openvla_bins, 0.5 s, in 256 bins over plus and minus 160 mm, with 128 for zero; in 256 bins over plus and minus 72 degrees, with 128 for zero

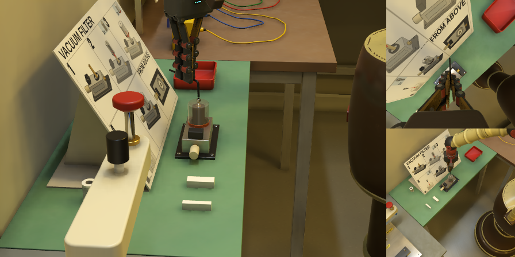R -12 -116 1311, -3 90 44, 77 -26 59, 3. Camera 616, -1 -90 -44

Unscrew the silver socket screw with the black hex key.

147 126 132 129 196 162 0
